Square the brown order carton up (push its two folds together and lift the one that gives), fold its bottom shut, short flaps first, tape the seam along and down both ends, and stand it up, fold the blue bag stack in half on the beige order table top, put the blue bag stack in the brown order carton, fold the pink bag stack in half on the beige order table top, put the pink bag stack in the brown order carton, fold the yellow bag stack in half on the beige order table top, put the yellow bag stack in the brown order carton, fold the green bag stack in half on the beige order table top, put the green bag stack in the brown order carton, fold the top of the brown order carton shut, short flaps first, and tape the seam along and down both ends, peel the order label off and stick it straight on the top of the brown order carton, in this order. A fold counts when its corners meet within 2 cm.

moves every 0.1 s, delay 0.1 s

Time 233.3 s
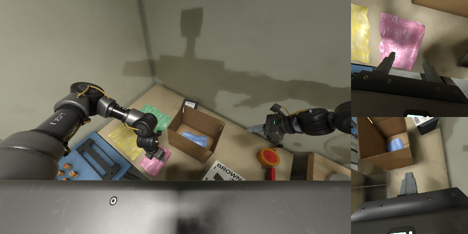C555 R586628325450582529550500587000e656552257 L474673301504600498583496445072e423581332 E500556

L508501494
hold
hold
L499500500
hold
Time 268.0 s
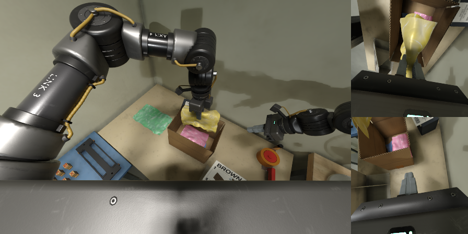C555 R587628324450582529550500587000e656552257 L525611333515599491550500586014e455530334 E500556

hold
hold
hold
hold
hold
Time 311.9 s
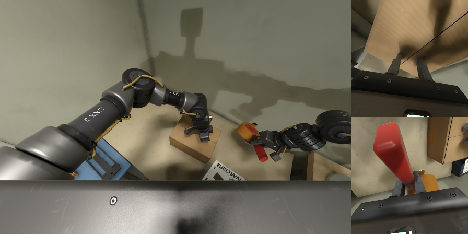C555 R594641314480596520413473541022e654557265 L542660328531595499503500600040e465567331 E500556

R457462529493498512500e489497541
R456462528493498512500e487498540
R456463529493497513500e485495540
R456464530493497512500
R455469530493497511500
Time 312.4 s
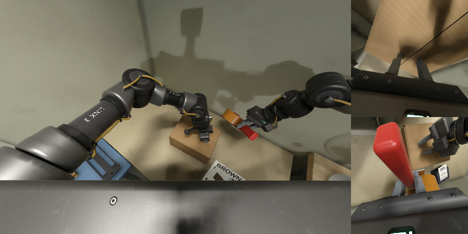C555 R572623329459591504418461542022e647555287 L542660328531595499503500600040e465567331 E500556

R453473531493497510500
R452480531494496508500
R451484532494496506500
R450489532494496505500
R450491532493496505500
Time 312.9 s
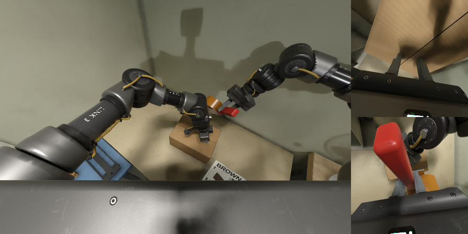C555 R547613344448585488420457543022e629555311 L542660328531595499503500600040e465567331 E500556

R450491532494496505500e453492542
R450490532494496505500e450485537
R450490533494496505500e445485535
R450492532493496505500e439488532
R448496529491496504500e429486529
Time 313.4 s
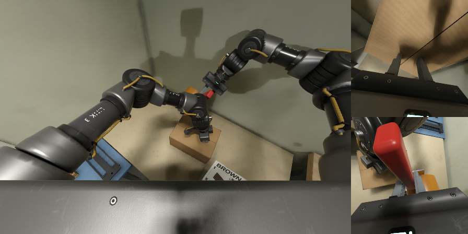C555 R521609360443577472421457543022e600550331 L542661328531595499503500600040e465567331 E500556

R449503522489496503500e421489525
R451515507484495501500e410498519
R455529492480495499500e405510510
R460538481478496497500e409524501
R466536477479496496500e423532491
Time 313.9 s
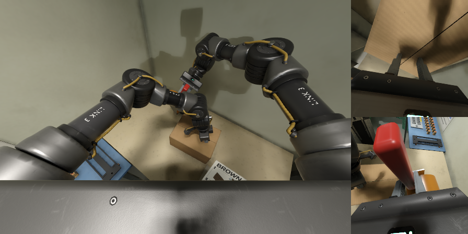C555 R497619361446563445417470547022e555551338 L543661328532595499504500600040e465567330 E500556

R478528473483497495500e454528491
R489518473489498496500
R497508483495500498500
hold
R500499500500500500500
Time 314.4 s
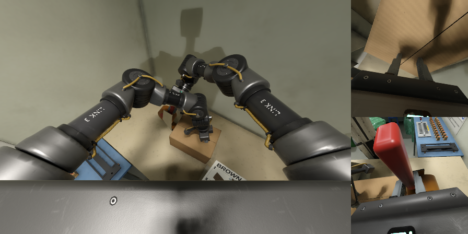C555 R491628352451556432414484549022e542559336 L542661328531595499504500600040e465567331 E500556

hold
hold
R506499498
R512498496501500501500
R516498494
